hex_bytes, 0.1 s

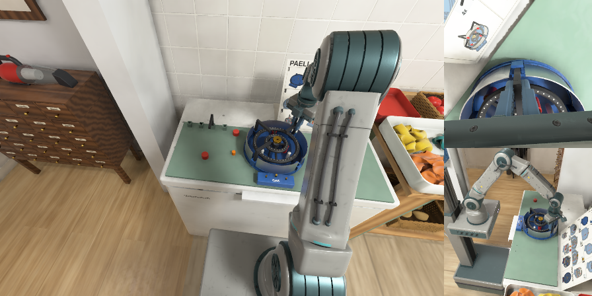R 299 557 556, 0 100 1, 61 1 -79, 10. Base. Camera 661, 0 78 62, 100 0 0

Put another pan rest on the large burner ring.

800800800800800800C67800800800
